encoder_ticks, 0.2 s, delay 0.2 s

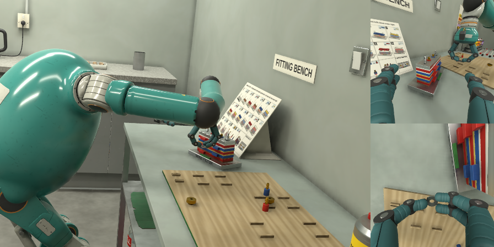R joints 93 69 -53 106 88 -98 65, 510 -222 92, 0 0 -100, 99 -12 0, 12, tips 0 -17 130, 12 13 131, -12 13 131. L joints 73 65 -59 111 15 4 144, 556 10 129, 42 -90 -9, -91 -42 0, 126, tips 0 75 145, 12 -74 147, -12 -74 147. Torso joints 369. Base. Camera -487 -1551 583, 55 80 -24, 84 -54 11
3103,2831,1444,3252,3054,937,2783,12,0,-17,130,12,13,131,-12,13,131,2873,2785,1378,3310,2219,2095,3685,126,0,75,145,12,-74,147,-12,-74,147,369,0,0,2048

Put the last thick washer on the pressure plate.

3153,2788,1423,3205,3061,920,2773,9,0,-15,128,12,11,130,-12,11,130,2874,2785,1378,3311,2219,2095,3685,126,0,75,145,12,-74,147,-12,-74,147,369,0,0,2048
